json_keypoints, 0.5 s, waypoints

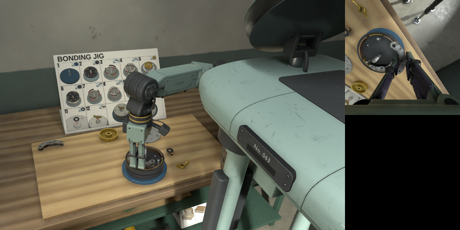R 430 221 107, 0 0 -100, -82 57 0, 16. Base. Camera -271 462 726, 77 -37 -52, -39 -92 8
{"arm": {"points": [430.4, 220.8, 227.1, 445.2, 210.5, 107.1, 415.4, 231.1, 107.1]}, "base": [0.0, 0.0, 0.000]}

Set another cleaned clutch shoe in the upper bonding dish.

{"arm": {"points": [429.3, 193.5, 227.2, 439.5, 191.5, 107.3, 419.6, 196.2, 107.2]}, "base": [-0.1, 0.1, 0.000]}
